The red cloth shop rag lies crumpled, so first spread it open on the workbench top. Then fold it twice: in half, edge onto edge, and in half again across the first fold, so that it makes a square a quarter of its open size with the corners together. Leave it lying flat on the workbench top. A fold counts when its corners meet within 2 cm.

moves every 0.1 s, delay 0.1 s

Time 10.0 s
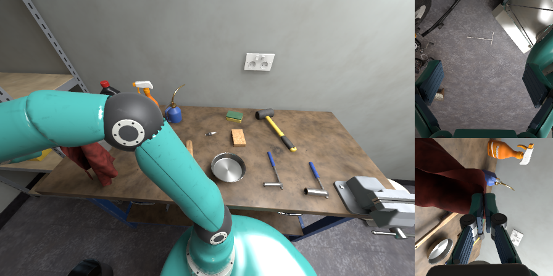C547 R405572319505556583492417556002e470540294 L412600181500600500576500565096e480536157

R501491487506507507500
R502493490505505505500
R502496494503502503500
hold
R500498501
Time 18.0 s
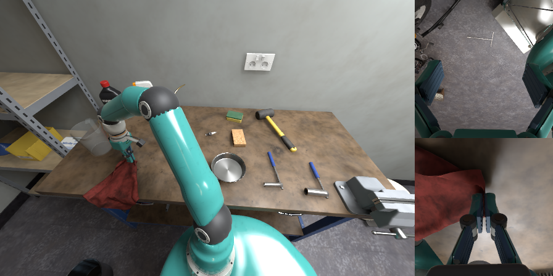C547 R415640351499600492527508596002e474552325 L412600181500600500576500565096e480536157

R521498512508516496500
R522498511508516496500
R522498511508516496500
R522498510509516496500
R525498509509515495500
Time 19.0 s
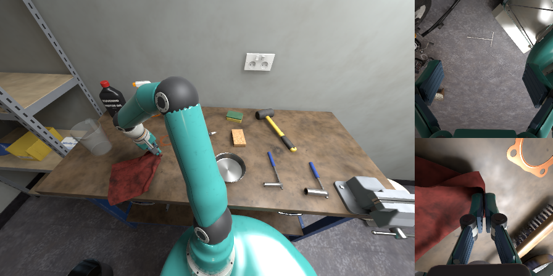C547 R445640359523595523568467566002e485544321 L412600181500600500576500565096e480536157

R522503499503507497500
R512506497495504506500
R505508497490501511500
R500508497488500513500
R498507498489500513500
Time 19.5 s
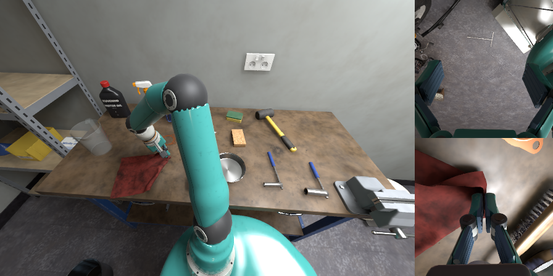C547 R451644358516598513574480564002e491543320 L412600181500600500576500565096e480536157

R498505499491500512500
R499503499492500510500
R499502500494500507500
R500502500497500504500
hold
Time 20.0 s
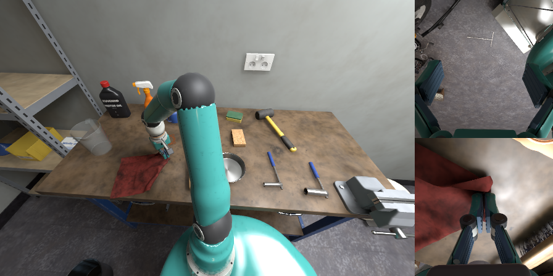C547 R451645358500600500576500565002e494543321 L412600181500600500576500565096e480536157

hold
R499492499505500493500
R498482499510500486500
R499478500514500483500
R501480500515500482500
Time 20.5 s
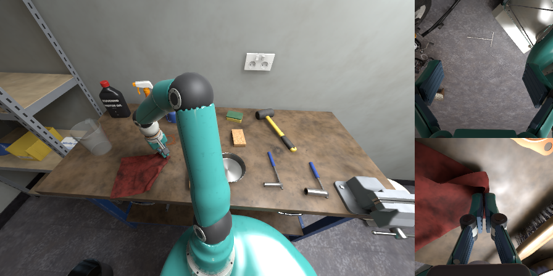C547 R451639358516598513574479564002e492542319 L412600181500600500576500565096e480536157

R501483501515500482500
R501485502515500483500
R501488502513500486500
R501490501510500489500
R501494500506500494500
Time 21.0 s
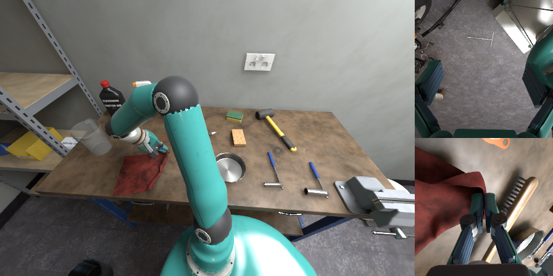C547 R451632358542583536563445554002e484544319 L412600181500600500576500565096e480536157

R500498500502500498500
hold
hold
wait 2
R501498500
R502498500
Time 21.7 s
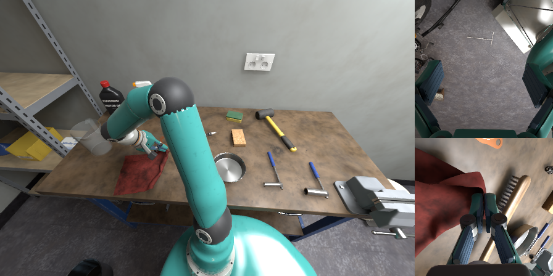C547 R451632358543582537562443553002e483544319 L412600181500600500576500565096e480536157

hold
hold
hold
R500501500
R500509501499500501500
R500518502497500503500
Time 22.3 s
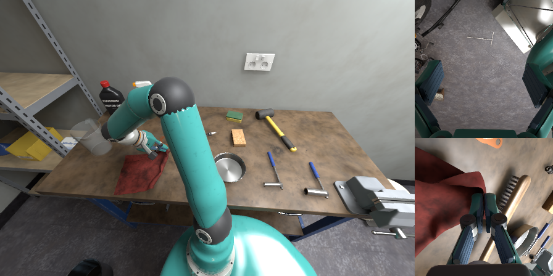C547 R451634359543583537563444554002e482544319 L412600181500600500576500565096e480536157

R500520503494500506500
R500517502492500509500
R501511501490500512500
R501507501490500513500
R500504501491500511500
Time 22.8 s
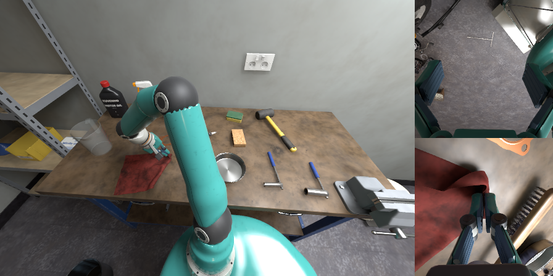C547 R451642360528593523571464561002e487544321 L412600181500600500576500565096e480536157

R500503501493500508500
R500501500496500505500
hold
hold
R500499500
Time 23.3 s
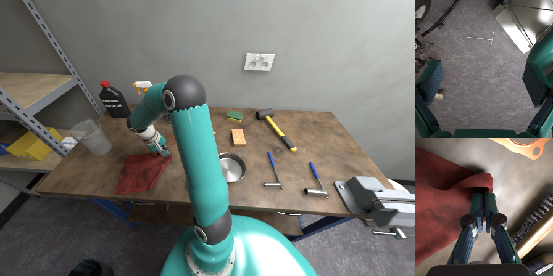C547 R451643360520597517573474563002e489544321 L412600181500600500576500565096e480536157

R500499500500500500520
hold
hold
hold
hold
hold
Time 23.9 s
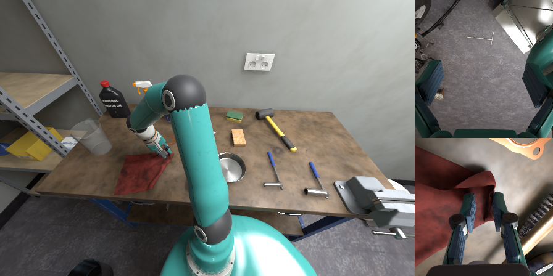C547 R451643360520597517573474563022e489544321 L412600181500600500576500565096e480536157

R500497500
R499485499497500503500
R497472498494498506500
R492471496493491507500
R485478492493483506500
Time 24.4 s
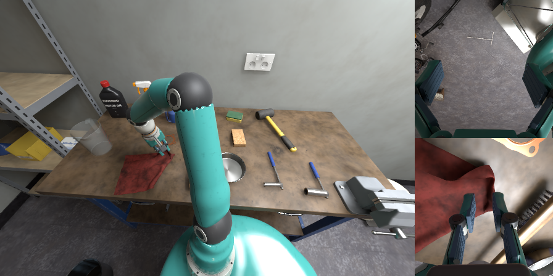C547 R449634359512599511571484569022e494541318 L412600181500600500576500565096e480536157

R479483489493478505500
R476485488493476504500
R475488487493476504500
R474491487494476504500
R468496486496475503500
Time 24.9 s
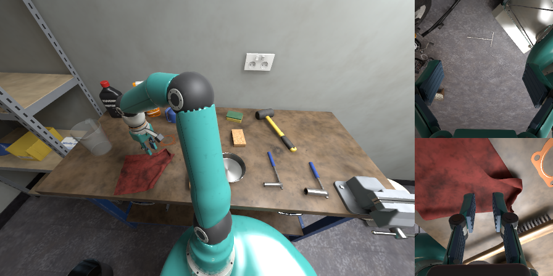C547 R436627352502600501535498594022e492541317 L412600181500600500576500565096e480536157

R462502485498475501500
R462505486500478500500
R467506488500481501500
R474505490500485501500
R481503492500488501500
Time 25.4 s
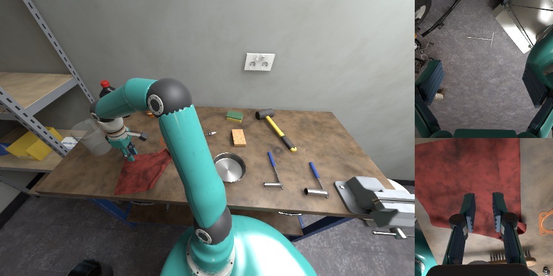C547 R417630345501600500496500600022e479546320 L412600181500600500576500565096e480536157

R490501496
hold
R501499500500500500500
hold
R500501500
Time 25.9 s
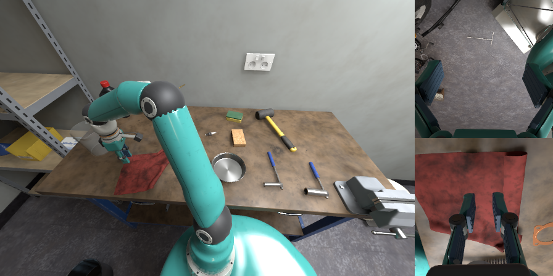C547 R415630344500600500490500599022e477547320 L412600181500600500576500565096e480536157

R500510500
R501520500
R500524501
R500523502
R499519509
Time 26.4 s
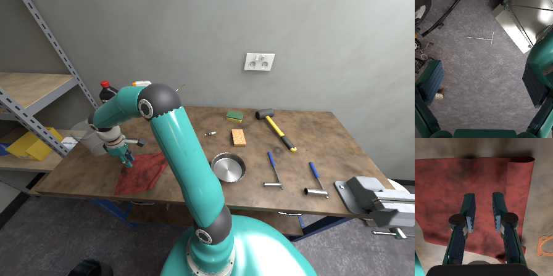C547 R415641344501600500490500600022e474549322 L412600181500600500576500565096e480536157

R498513517
R498506522
R498500525
R498497526
R497496526
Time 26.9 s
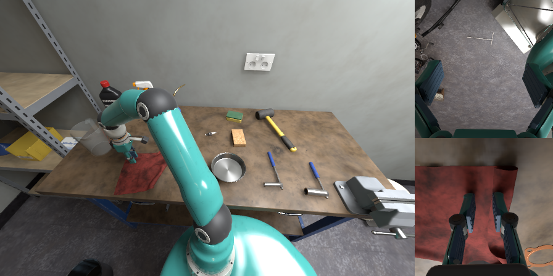C547 R413644356500600500490500600022e471555327 L412600181500600500576500565096e480536157

R497495525
R497492524
R498488522
R499484517
R500480506
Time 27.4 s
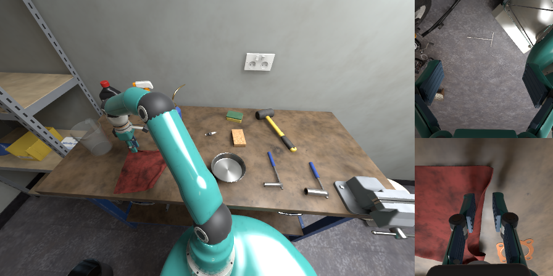C547 R412640368500600500490500600022e469559330 L412600181500600500576500565096e480536157

R501478496
R502479486
R503483480
R503485479
R502486482
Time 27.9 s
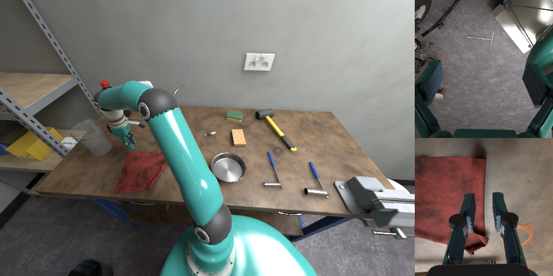C547 R413630361500600500490500600022e472553326 L412600181500600500576500565096e480536157

R502491489
hold
hold
hold
R497504496
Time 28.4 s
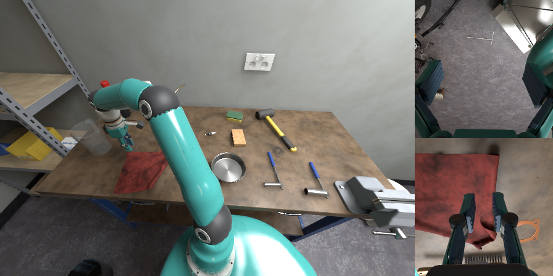C547 R413628358500600500490500600022e474551324 L412600181500600500576500565096e480536157

R495510492
R494513491
R494512491499500501500
R494512490
R494512490
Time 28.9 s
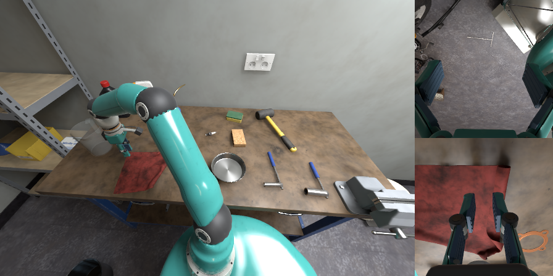C547 R410635354500600499490501600022e471553324 L412600181500600500576500565096e480536157

R495512491
R495513492
R497514496
R499514501
R500509507
